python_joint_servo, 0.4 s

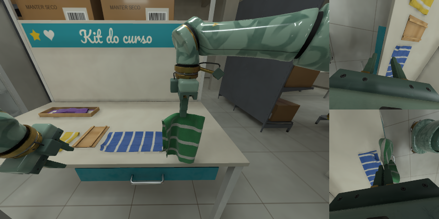R joints 147 12 -112 72 -88 110 -72, 580 -62 1045, 7 0 -100, -100 -1 -7, 3. L joints 150 76 -118 134 -125 92 -60, 497 317 930, 47 0 -88, 88 0 47, 40. Torso joints 158. Base. Head 0 26. Camera 245 0 1220, 90 0 -44, 0 -100 0
right.servo_j([2.574, 0.206, -1.947, 1.256, -1.544, 1.912, -1.262])
right.gripper.move(0.003)
left.servo_j([2.621, 1.331, -2.059, 2.334, -2.181, 1.610, -1.052])
left.gripper.move(0.040)
torso.move(0.158)
base.move(0.000, 0.000, 0.000)
head.move(-0.001, 0.452)

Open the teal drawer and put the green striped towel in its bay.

right.servo_j([2.572, 0.204, -1.948, 1.251, -1.544, 1.913, -1.265])
right.gripper.move(0.000)
left.servo_j([2.619, 1.328, -2.060, 2.331, -2.181, 1.608, -1.052])
base.move(-0.073, 0.031, -0.002)
head.move(-0.001, 0.454)
